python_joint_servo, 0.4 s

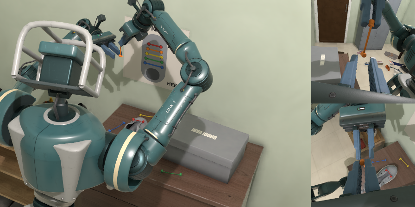R joints 131 18 -95 72 -43 73 -17, 475 43 470, 16 60 -79, 97 -26 0, 8. L joints 80 29 -46 66 -36 93 -60, 489 81 405, -39 -91 -16, -92 40 0, 21. Torso joints 404. Base. Camera -766 -613 1113, 78 32 -54, 42 -91 7
right.servo_j([2.285, 0.323, -1.661, 1.252, -0.758, 1.267, -0.303])
right.gripper.move(0.008)
left.servo_j([1.389, 0.512, -0.798, 1.157, -0.633, 1.615, -1.043])
left.gripper.move(0.021)
torso.move(0.404)
base.move(0.000, 0.000, 0.000)

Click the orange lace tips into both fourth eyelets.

left.servo_j([1.386, 0.488, -0.804, 1.163, -0.632, 1.610, -1.041])
left.gripper.move(0.018)
